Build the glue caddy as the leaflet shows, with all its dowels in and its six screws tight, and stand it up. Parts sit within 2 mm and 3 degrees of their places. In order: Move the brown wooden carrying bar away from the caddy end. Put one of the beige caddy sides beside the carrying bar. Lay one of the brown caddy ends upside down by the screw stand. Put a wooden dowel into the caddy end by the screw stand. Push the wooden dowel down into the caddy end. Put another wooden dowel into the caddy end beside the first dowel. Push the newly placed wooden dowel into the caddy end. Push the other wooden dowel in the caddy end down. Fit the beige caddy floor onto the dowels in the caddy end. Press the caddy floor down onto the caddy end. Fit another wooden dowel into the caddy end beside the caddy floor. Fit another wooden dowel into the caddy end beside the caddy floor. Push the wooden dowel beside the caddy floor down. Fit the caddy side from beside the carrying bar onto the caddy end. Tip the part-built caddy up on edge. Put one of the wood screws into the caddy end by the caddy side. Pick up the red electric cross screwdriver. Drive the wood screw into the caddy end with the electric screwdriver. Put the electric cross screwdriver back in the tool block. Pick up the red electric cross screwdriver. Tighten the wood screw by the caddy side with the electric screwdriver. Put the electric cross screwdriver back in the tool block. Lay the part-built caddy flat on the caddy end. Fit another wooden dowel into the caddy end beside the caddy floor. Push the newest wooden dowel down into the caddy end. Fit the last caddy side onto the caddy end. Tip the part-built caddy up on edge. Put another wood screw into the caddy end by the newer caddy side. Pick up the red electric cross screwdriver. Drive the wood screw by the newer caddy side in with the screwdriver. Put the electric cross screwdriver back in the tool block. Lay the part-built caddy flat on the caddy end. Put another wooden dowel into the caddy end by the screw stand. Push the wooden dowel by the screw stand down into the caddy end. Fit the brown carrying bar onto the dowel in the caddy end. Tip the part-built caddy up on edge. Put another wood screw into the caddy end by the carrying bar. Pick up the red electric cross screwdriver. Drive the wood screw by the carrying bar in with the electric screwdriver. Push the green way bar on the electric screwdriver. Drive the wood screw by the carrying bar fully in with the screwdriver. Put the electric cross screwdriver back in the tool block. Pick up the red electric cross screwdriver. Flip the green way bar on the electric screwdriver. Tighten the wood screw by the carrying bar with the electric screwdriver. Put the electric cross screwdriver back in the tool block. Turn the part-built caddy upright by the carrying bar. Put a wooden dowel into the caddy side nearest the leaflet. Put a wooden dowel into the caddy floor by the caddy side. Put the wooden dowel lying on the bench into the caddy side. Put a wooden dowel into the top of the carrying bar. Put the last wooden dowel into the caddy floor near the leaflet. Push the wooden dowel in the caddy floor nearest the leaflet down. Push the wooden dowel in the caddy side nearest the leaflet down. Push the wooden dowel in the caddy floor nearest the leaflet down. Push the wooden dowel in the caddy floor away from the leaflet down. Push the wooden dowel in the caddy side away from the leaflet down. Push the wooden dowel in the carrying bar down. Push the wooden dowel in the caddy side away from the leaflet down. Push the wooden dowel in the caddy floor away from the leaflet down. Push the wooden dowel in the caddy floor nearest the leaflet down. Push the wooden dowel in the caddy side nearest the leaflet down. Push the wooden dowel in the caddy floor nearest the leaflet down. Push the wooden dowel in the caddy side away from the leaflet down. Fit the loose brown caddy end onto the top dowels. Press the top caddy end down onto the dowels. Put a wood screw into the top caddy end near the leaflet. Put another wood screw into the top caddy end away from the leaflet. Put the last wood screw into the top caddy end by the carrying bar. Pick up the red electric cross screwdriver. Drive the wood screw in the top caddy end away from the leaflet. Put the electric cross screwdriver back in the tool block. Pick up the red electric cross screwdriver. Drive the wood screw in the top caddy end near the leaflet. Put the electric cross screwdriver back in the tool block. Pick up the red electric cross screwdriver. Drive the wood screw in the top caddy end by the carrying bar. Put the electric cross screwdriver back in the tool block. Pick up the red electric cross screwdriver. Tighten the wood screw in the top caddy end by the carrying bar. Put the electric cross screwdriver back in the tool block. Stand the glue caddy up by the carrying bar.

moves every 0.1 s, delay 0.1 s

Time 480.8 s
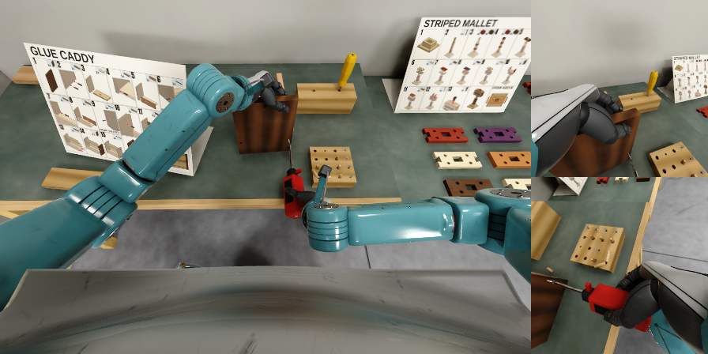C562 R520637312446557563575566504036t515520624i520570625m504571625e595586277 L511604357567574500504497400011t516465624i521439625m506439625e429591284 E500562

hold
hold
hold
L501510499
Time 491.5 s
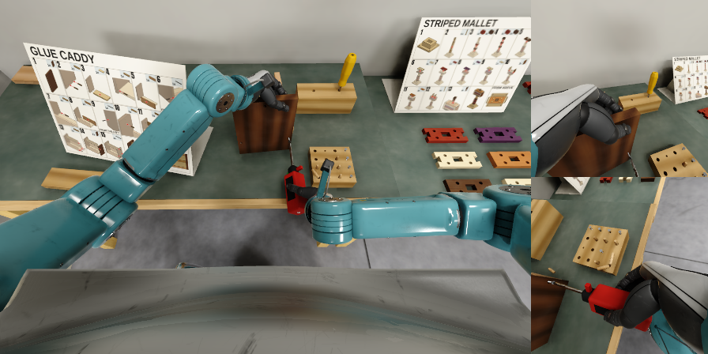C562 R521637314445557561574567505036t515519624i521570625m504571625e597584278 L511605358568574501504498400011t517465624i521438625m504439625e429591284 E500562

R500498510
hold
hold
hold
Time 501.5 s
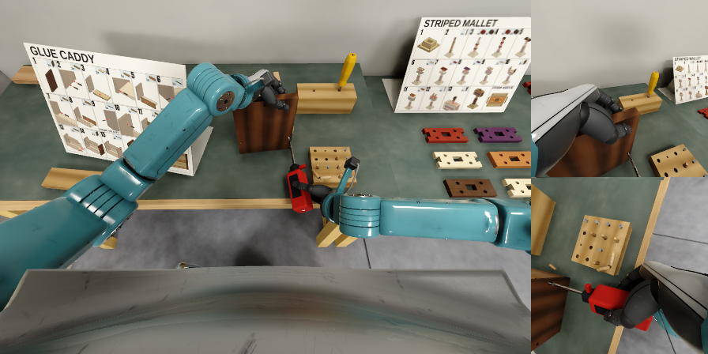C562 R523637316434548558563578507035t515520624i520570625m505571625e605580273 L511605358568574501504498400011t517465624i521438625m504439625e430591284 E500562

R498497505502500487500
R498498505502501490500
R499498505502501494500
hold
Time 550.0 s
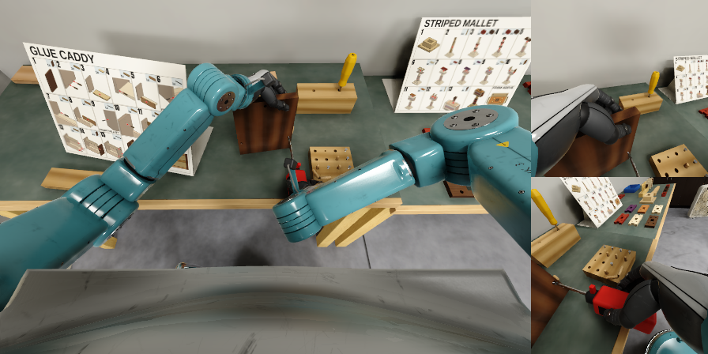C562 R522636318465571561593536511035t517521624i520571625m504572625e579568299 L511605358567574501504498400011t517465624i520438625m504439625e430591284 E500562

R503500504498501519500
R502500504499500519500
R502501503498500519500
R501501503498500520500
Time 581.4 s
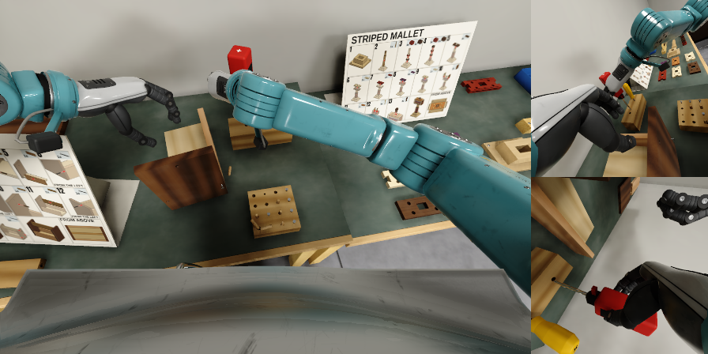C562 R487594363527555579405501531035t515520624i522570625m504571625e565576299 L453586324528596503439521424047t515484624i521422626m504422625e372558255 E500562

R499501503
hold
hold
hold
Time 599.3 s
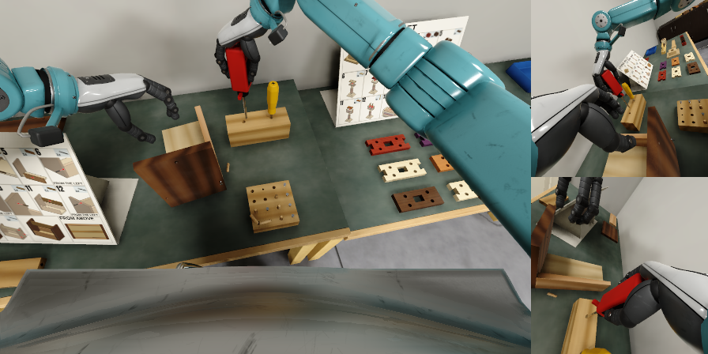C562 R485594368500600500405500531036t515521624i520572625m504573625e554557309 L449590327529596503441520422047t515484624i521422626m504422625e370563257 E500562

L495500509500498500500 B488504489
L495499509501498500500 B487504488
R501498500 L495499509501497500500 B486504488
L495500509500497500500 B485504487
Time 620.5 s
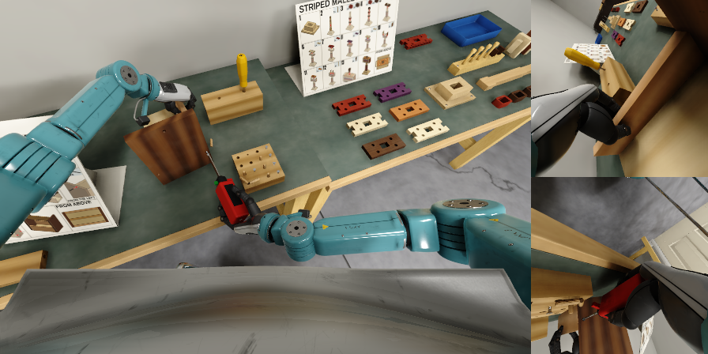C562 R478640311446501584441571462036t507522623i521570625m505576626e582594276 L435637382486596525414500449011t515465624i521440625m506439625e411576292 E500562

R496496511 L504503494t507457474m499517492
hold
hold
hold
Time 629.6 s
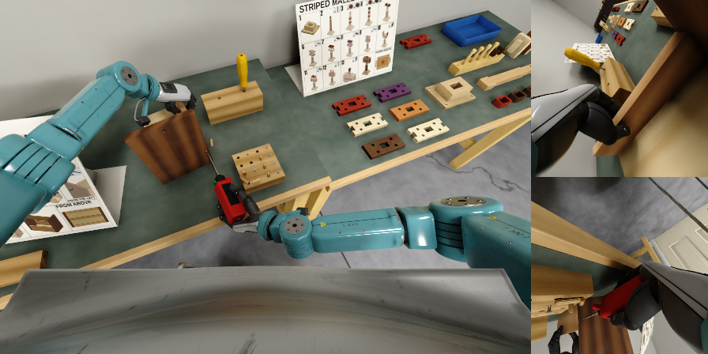C562 R477640312446501584441571462035t504522623i521569625m506576626e582594277 L435637382486596525414501448011t514465624i521440625m506439625e411576291 E500562

hold
hold
hold
hold
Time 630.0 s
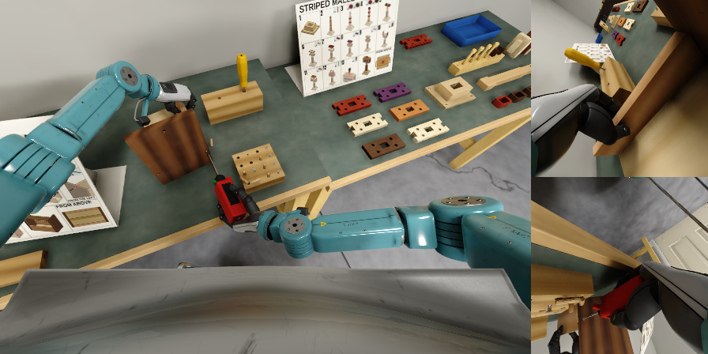C562 R477640312446501584441571461035t504522623i521569625m506576626e582594277 L435637382486596525414501448011t514465624i521440625m506439625e411576291 E500562

hold
hold
hold
hold
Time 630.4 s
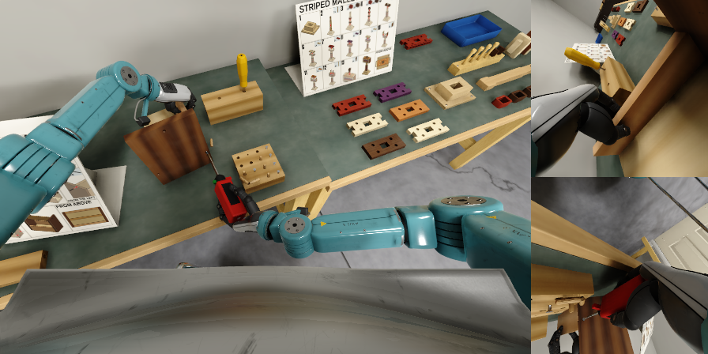C562 R477640312446501584441571461035t504522623i521569625m506576626e582594277 L435637382486596525414501448011t514465624i521440625m506439625e411576291 E500562

hold
hold
hold
hold
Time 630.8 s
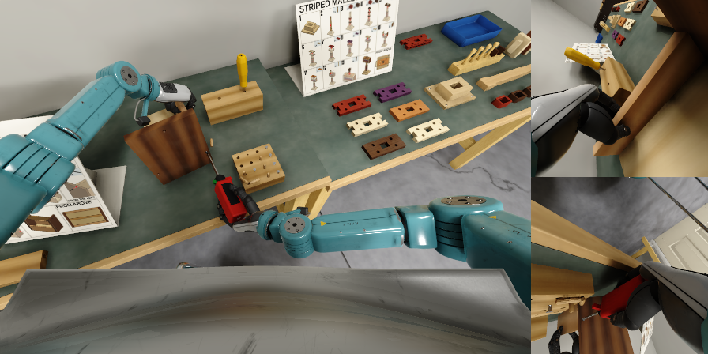C562 R477640312446501584441571461035t504522623i521569625m506576626e582594277 L435637382486596525414501448011t514465624i521440625m506439625e411576291 E500562

hold
hold
R497497509
hold
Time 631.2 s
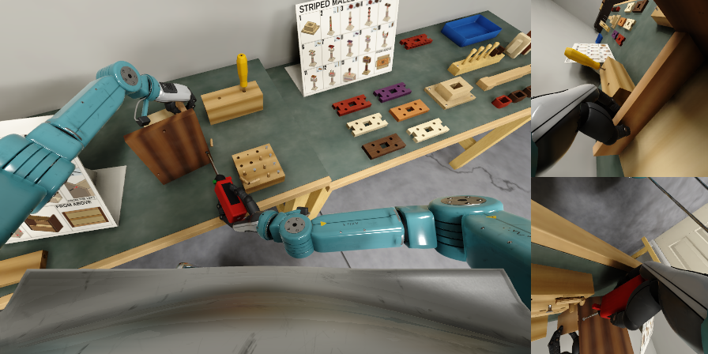C562 R477640312446501584441571461035t504522623i521569625m506576626e582594277 L435637382486596525414501448011t514465624i521440625m506439625e411576291 E500562

hold
hold
hold
hold
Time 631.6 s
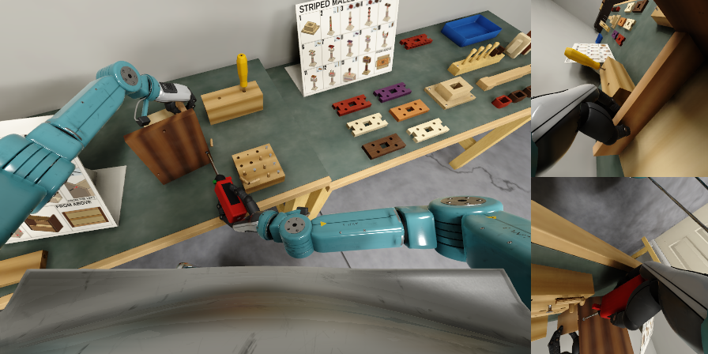C562 R477640312446501584441571461035t504522623i521569625m506576626e582594277 L435637382486596525414501448011t514465624i521440625m506439625e411576291 E500562

hold
hold
hold
hold
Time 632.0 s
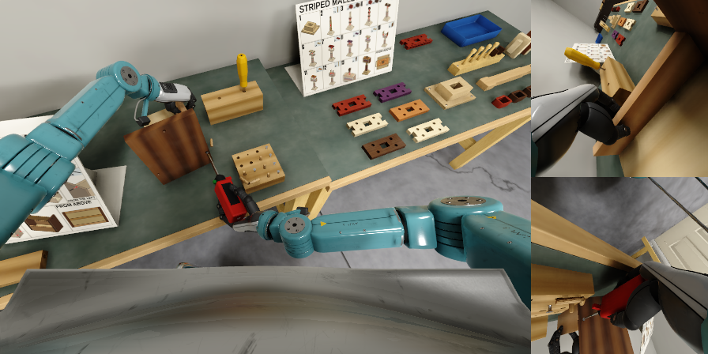C562 R477640312446501584441571462035t504522623i521569625m506576626e582594277 L435637382486596525414501448011t514465624i521440625m506439625e411576291 E500562

hold
hold
hold
hold
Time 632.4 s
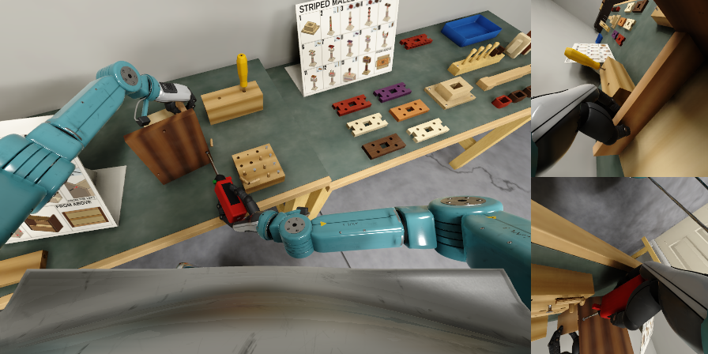C562 R477640312446501584441571462035t504522623i521569625m506576626e582594277 L435637382486596525414501448011t514465624i521440625m506439625e411576291 E500562

hold
hold
hold
hold
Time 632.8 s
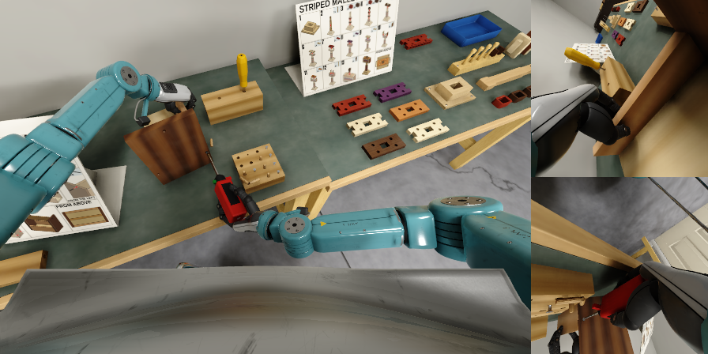C562 R477640312446501584441571462035t504522623i521569625m506576626e582594277 L435637382486596525414501448011t514465624i521440625m506439625e411576291 E500562

hold
hold
hold
L505503494
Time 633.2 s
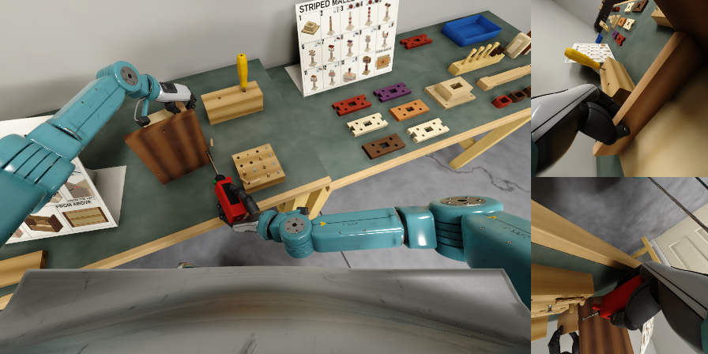C562 R477640312446501584441571461035t504522623i521569625m506576626e582594277 L435637382486596525414501448011t514465624i521440625m506439625e411576291 E500562

R498497510
R497496511
hold
R496496511
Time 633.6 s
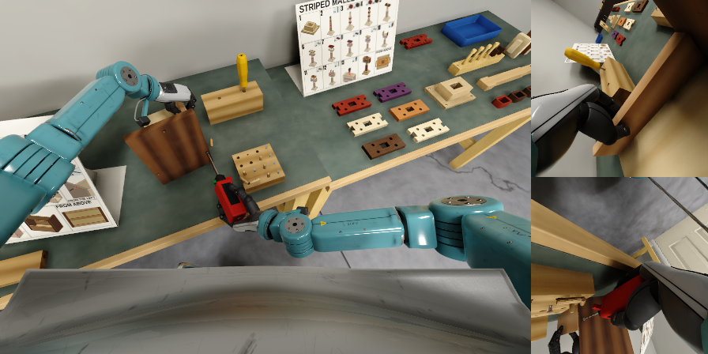C562 R477640312446501584441571461035t504522623i521569625m506576626e582594277 L435637382486596525414501448011t513465624i521440625m506439625e410576291 E500562

R496496512
R496496512
hold
hold
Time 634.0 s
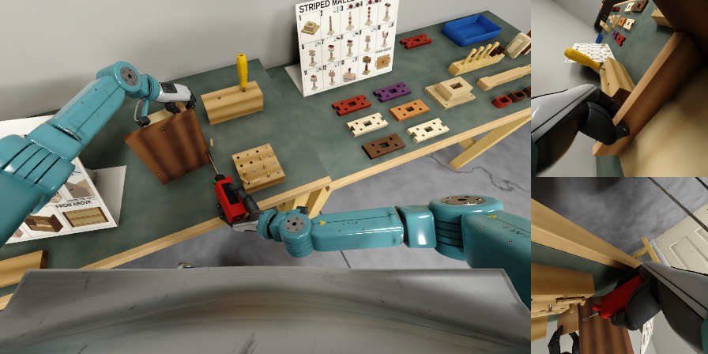C562 R477640312446501584441571461035t503522622i521569625m506576626e581594277 L435637382486596525415501448011t513465624i521440625m506439625e410576291 E500562

hold
hold
hold
hold
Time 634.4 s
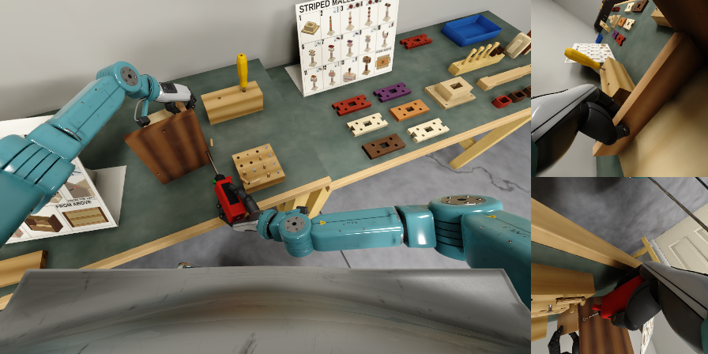C562 R477640312446501584442571461035t503522622i521569625m506576626e581594278 L435637382486596525415501448011t513465624i521440625m506439625e410576291 E500562

hold
hold
hold
hold
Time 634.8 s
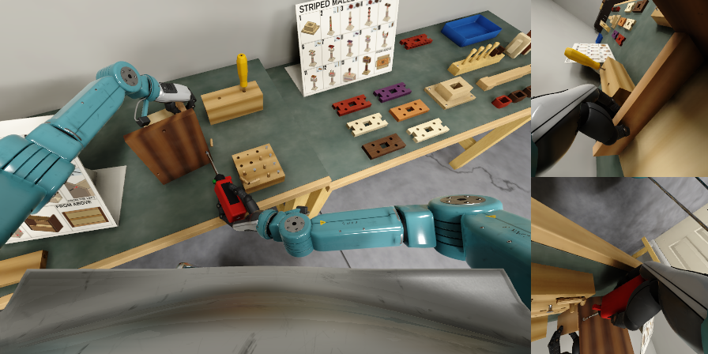C562 R477640312446501584442571461035t503522622i521569625m506576626e581594278 L435637382486596525415501448011t513465624i521440625m506439625e410576291 E500562

hold
hold
hold
hold
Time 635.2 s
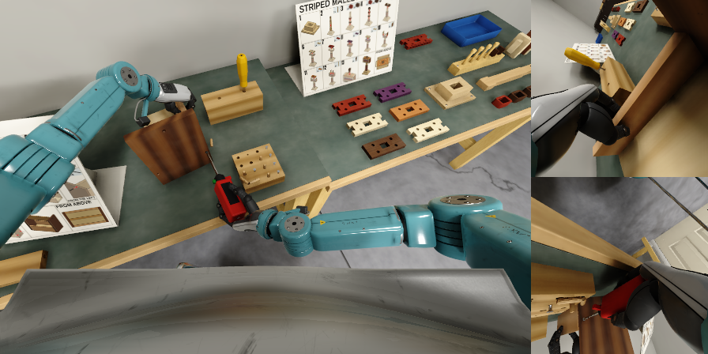C562 R477640312446501584442571461035t503522622i521569625m506576626e581594278 L435637382486596525415501448011t513465624i521440625m506439625e410576291 E500562

hold
hold
hold
hold
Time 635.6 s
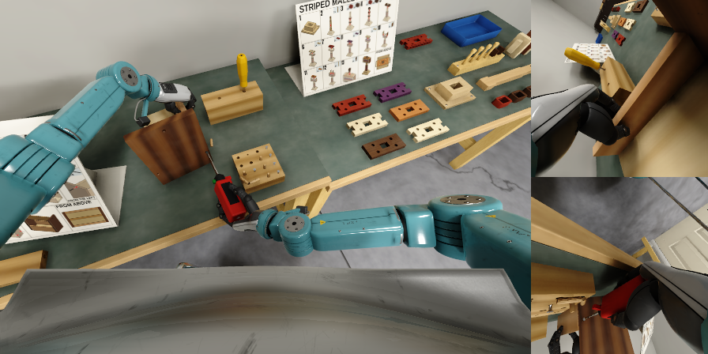C562 R477640312446501584442571461035t503522622i521569625m506576626e581594278 L435637382486596525415501448011t513465624i521440625m506439625e410576291 E500562

hold
hold
hold
hold
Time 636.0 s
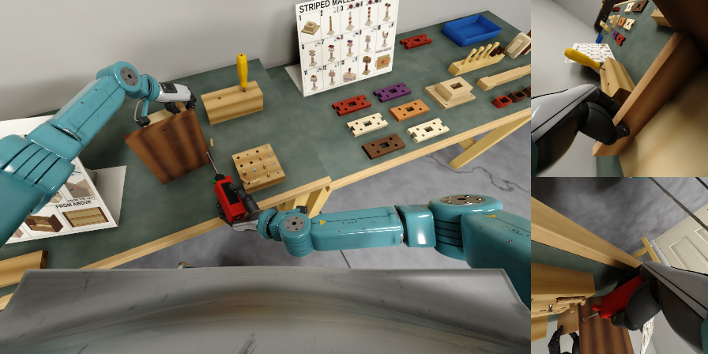C562 R477640312446501584442571461035t503522622i521569625m506576626e581594278 L435637382486596525415501448011t513465624i521440625m506439625e410576291 E500562

hold
hold
hold
hold
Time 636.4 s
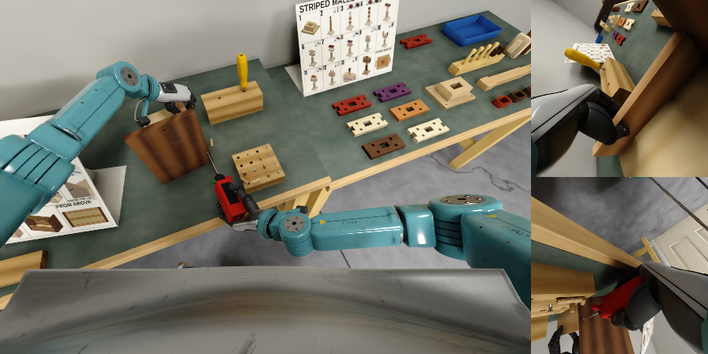C562 R477640312446501584442571461035t503522622i521569625m506576626e581594278 L435637382486596525415501448011t513465624i521440625m506439625e410576291 E500562

hold
hold
hold
hold
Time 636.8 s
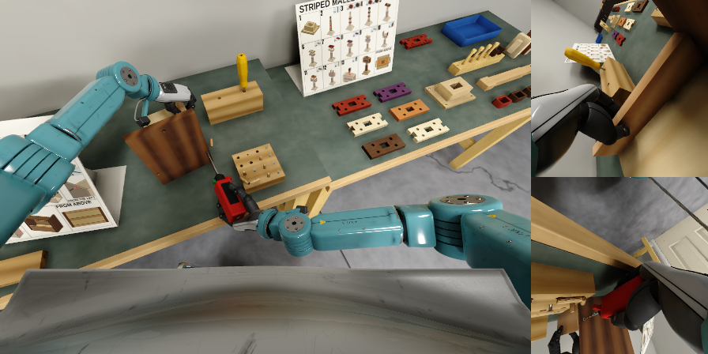C562 R477640312446501584442571461035t503522622i521569625m506576626e581594278 L435637382486596525415501448011t513465624i521440625m506439625e410576291 E500562

hold
hold
hold
hold
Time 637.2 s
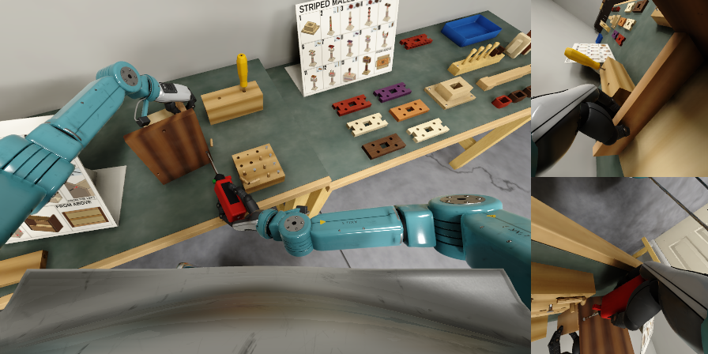C562 R477640313446501584442571461035t503522622i521569625m506576626e581594278 L435637382486596525415501448011t513465624i521440625m506439625e410576291 E500562

hold
hold
hold
hold
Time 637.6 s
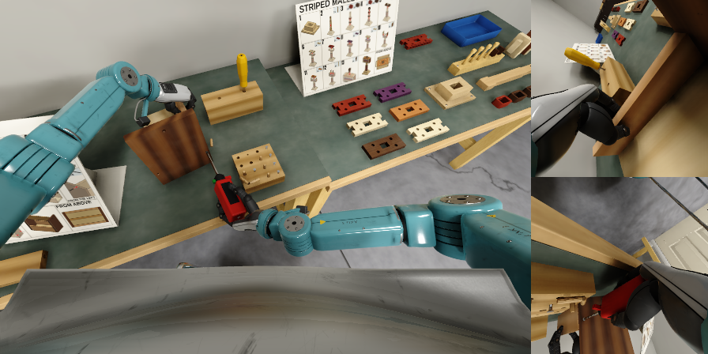C562 R477640313446501584442571461035t503522622i521569625m506576626e581594278 L435637382486596525415501448011t513465624i521440625m506439625e410576291 E500562

hold
hold
hold
hold
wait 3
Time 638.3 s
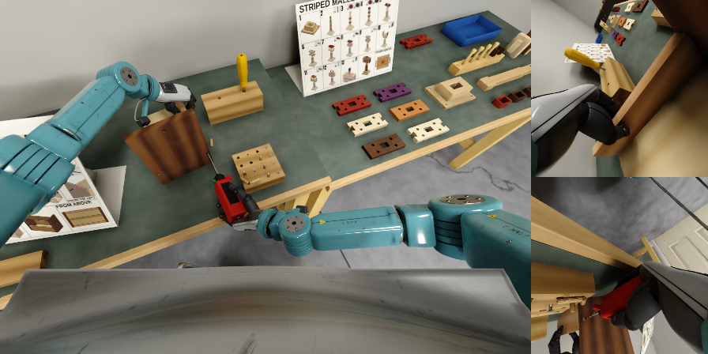C562 R477640313446501584442571461035t503522622i521569625m506576626e581594278 L435637382486596525415501448011t513465624i521440625m506439625e410576291 E500562

hold
hold
hold
hold
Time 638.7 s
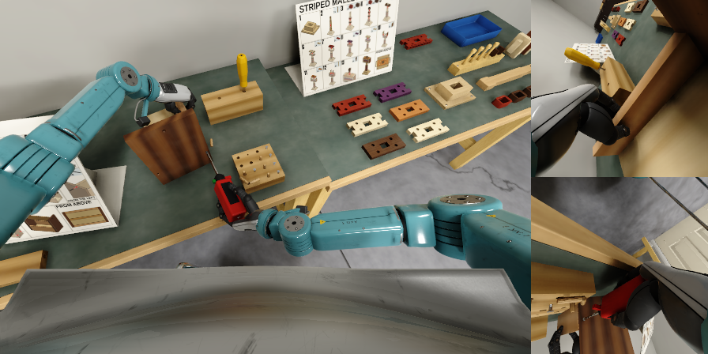C562 R477640313446501584442571461035t503522622i521569625m506576626e581594278 L435637382486596525415501448011t513465624i521440625m506439625e410576291 E500562

R496496510
R496496511
R496496511
R495496512
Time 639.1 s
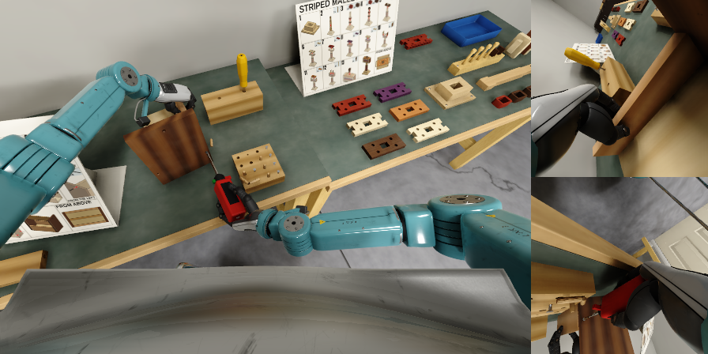C562 R476640313446501584442571461035t503522622i521569625m506576626e581594278 L435637382486596525415501448011t513465624i521440625m506439625e410576291 E500562

hold
R495495512 L506503494
R495495512
hold
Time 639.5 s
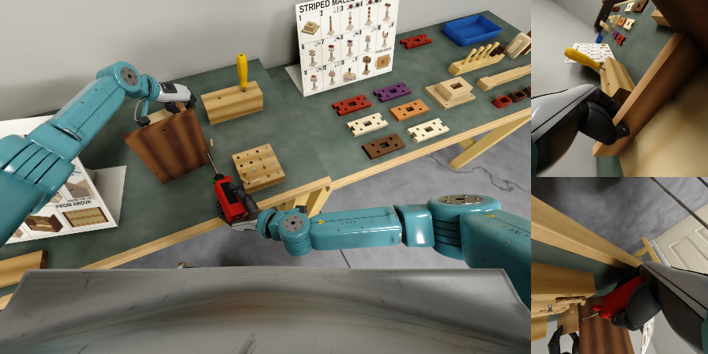C562 R476640313446501584442571461035t502522622i521569625m506576626e581594278 L435637382486596525415501448011t512465624i521440625m506439625e410576291 E500562

hold
hold
hold
hold
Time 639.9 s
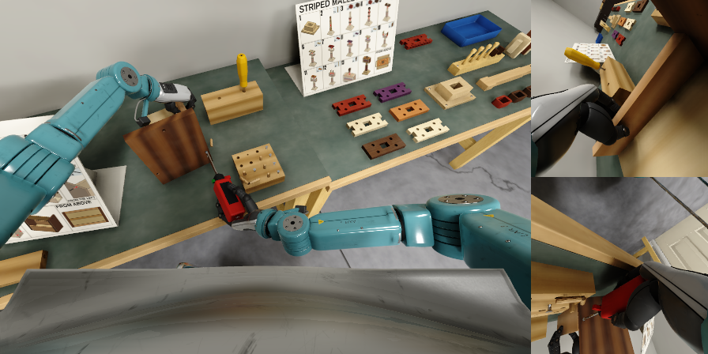C562 R476640313446501584442571461035t502522622i521569625m506576626e581594278 L435637382486596525415501448011t512465624i521440625m506439625e410576291 E500562

hold
hold
hold
hold
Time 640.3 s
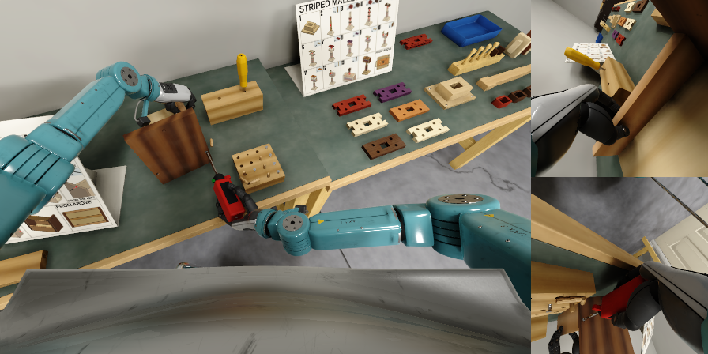C562 R476640313446501584442571461035t502522622i521569625m506576626e581594278 L435637382486596525415501448011t512465624i521440625m506439625e410576291 E500562

hold
hold
hold
hold
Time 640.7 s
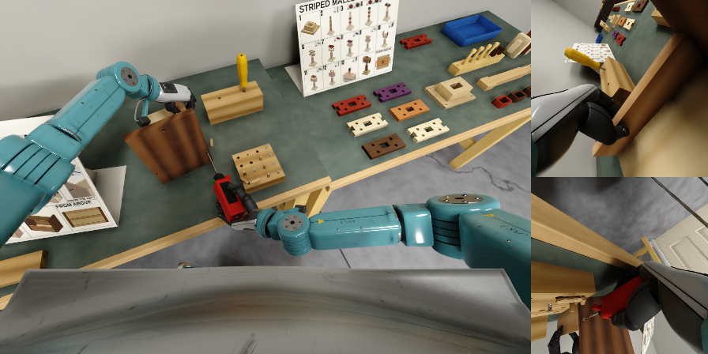C562 R476640313446501584442571461035t502522622i521569625m506576626e581594278 L435637382486596525415501448011t512465624i521440625m506439625e410576291 E500562

hold
hold
hold
hold
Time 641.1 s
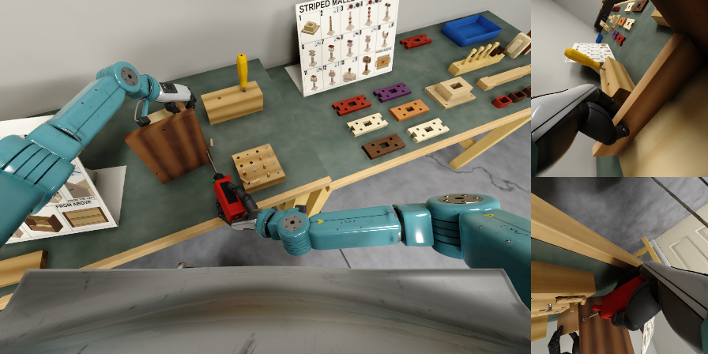C562 R476640313446501584442571461035t502522622i521569625m506576626e581594278 L435637382486596525415501448011t512465624i521440625m506439625e410576291 E500562

hold
hold
hold
hold
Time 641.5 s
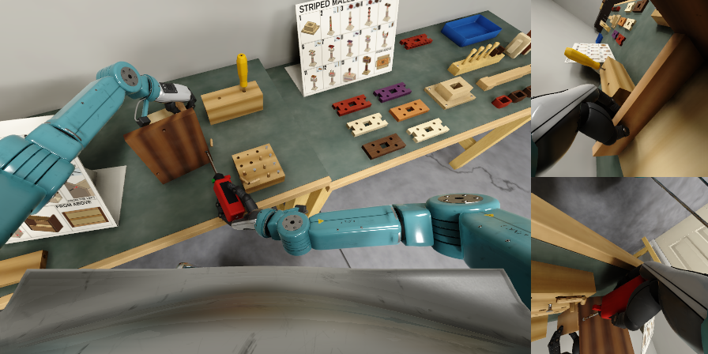C562 R476640313446501584442571461035t502522622i521569625m506576626e581594278 L435637382486596525415501448011t512465624i521440625m506439625e410576291 E500562

hold
hold
hold
hold
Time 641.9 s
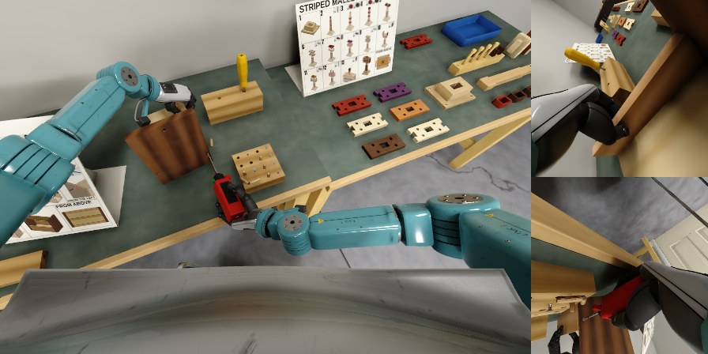C562 R476640313446501584442571461035t502522622i521569625m506576626e581594278 L435637382486596525415501448011t512465624i521440625m506439625e410576291 E500562

hold
hold
hold
hold
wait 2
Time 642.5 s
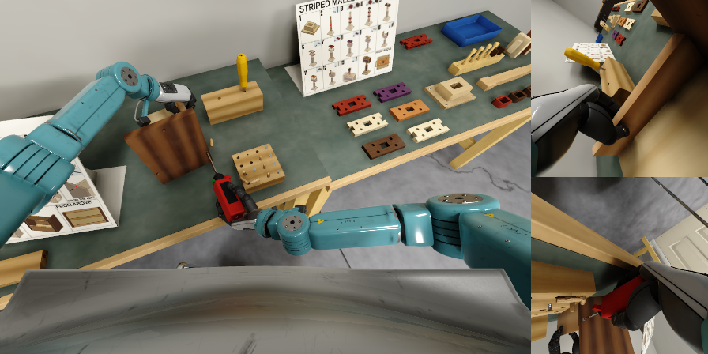C562 R476640313446501584442571461035t502522622i521569625m506576626e581594278 L435637382486596525415501448011t512465624i521440625m506439625e410576291 E500562

hold
hold
hold
hold
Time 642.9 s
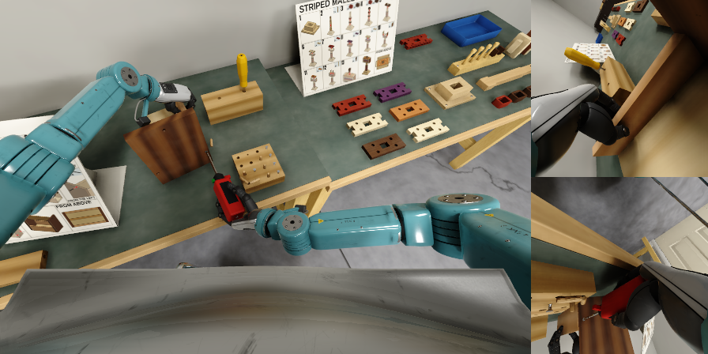C562 R476640313446501584442571461035t502522622i521569625m506576626e581594278 L435637382486596525415501448011t512465624i521440625m506439625e410576291 E500562

hold
hold
hold
hold
